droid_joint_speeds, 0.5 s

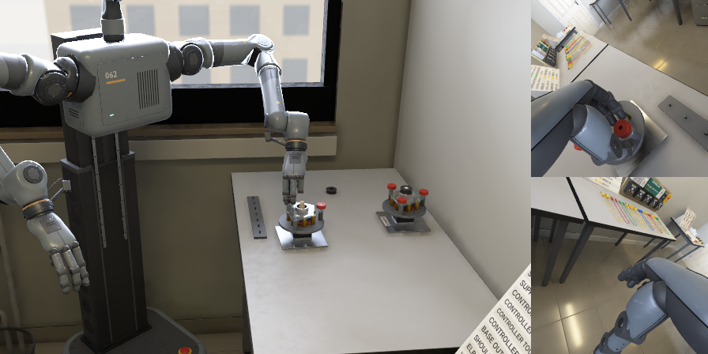R joints -11 117 -37 124 6 -14 103, 443 -406 158, 0 0 -100, 100 0 0, 96, tips 17 -13 122, 29 106 123, 6 107 125, -18 107 121. L joints 6 91 -36 123 83 -29 -17, 457 306 115, 1 2 -100, -66 75 0, 34, tips 17 -22 123, 26 -72 125, 6 -72 124, -13 -40 66. Torso joints 739. Base. Camera 1541 -894 883, -64 65 -40, 71 71 1

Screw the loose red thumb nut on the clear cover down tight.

[-0.02, -0.02, 0.02, -0.01, 0.03, 0.00, -0.03, 0.00, 0.000, 0.000, 0.000, 0.000, 0.000, 0.000, 0.000, 0.000, 0.000, 0.000, 0.000, 0.000, -0.61, -0.96, 0.49, 0.17, -2.02, -1.01, 2.12, 0.68, 0.000, -0.005, -0.001, 0.000, 0.004, -0.001, 0.000, 0.002, -0.001, 0.000, 0.000, 0.000, 0.001, 0.000, 0.000, 0.000]
